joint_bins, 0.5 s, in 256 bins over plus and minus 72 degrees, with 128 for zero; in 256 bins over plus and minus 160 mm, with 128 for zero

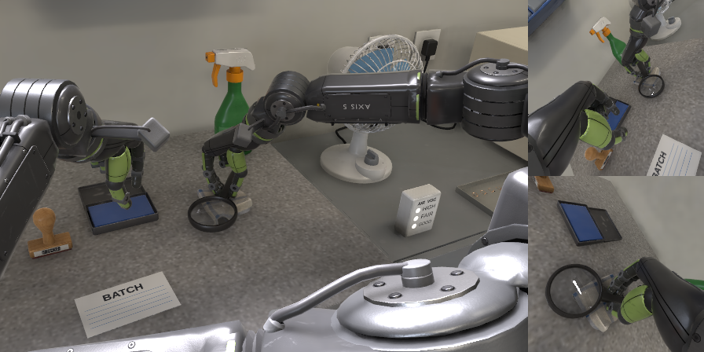R joints 84 -2 -98 44 -100 44 -162, 649 83 31, 1 0 -100, 82 57 1, 11, tips 13 30 124, 23 54 125, 6 59 125, -10 43 56, -22 42 51. L joints 57 62 -47 102 81 -59 -4, 538 267 142, 14 -11 -98, -80 57 -18, 13, tips 15 -27 124, 15 -66 125, 6 -44 74, -10 -40 66, -22 -39 59. Torso joints 427. Camera -58 380 531, 75 -40 -52, -45 -89 4

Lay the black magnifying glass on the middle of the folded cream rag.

127 127 128 126 128 127 127 1 130 131 127 128 126 128 128 126 127 128 128 128 128 128 128 128 128 128 128 128 128 128 35 128 128 128 128 128 128 128 128 128 128 128 128 128 128 128 128
